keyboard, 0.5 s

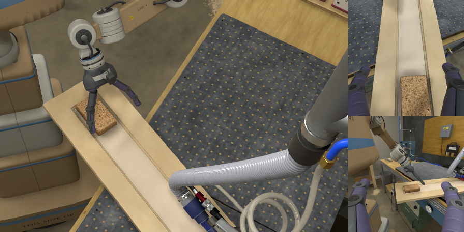R -432 1093 630, 89 7 45, 45 4 -89, 126, tips 0 -74 146, 0 74 147. L -60 1279 713, 36 76 -53, -77 -7 -63, 126, tips 0 75 146, 0 -74 147. Camera 1369, 7 87 49, 100 -8 0

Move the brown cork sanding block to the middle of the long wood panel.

R> a1 L> a37 f7 w16 i4 l1
